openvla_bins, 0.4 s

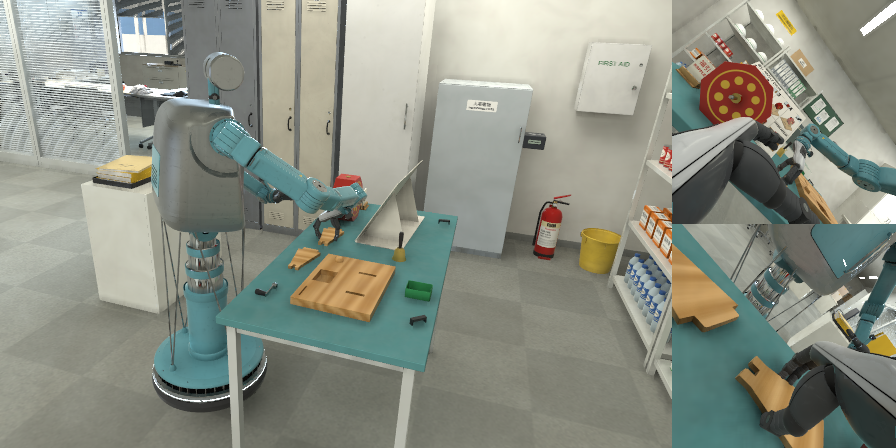R -35 50 1870, -3 88 47, -95 -17 26, 50, tips 16 13 124, 21 76 125, 4 80 125. L -202 -114 2001, 13 25 -96, -99 9 -11, 96, tips 15 12 123, 21 -106 124, 4 -106 125. Base. Camera 756, 4 -93 -37

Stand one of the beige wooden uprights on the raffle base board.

129 109 120 128 128 129 94 128 126 129 128 128 129 129 128 129 128 128 128 128 128 128 255 128 128 128 128 128 128 128 128 128 128 128 128
